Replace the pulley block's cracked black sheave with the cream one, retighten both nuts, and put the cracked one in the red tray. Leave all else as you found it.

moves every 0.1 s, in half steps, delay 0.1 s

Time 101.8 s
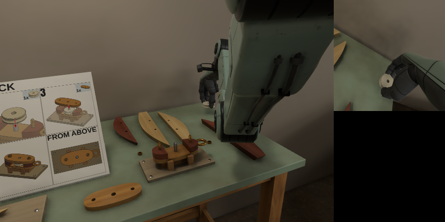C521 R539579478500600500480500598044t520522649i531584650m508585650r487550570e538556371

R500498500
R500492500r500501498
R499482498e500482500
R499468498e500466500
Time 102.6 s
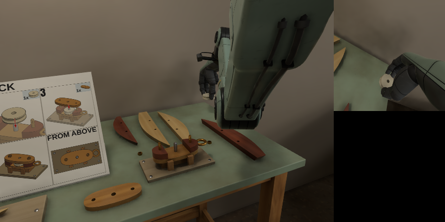C521 R539567478500600500480500598044t519522649i531584650m508585650r487551567e538545371

R499460498e500460500
R499460498e500460500
R500462500e500460500
R500462500e500460500
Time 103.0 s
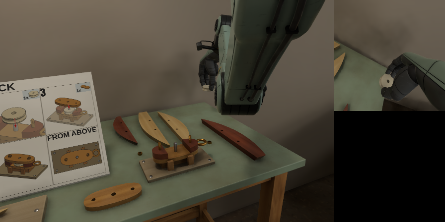C521 R539559477500600500480500598044t519522649i531584650m508585650r487551567e538538371

R500462500e500460500
R500458500e500460500
R500456500e501460502
R499462498e500462500
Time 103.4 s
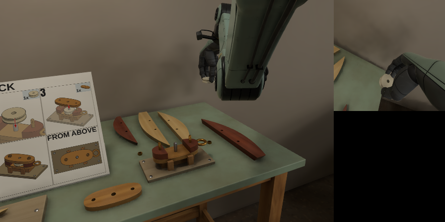C521 R539550478500600500480500598044t519522649i531584650m508585650r487551567e538529371

R499464498e499462498
R500462500e500460500
R500468500e501462497
R500480500e501472497
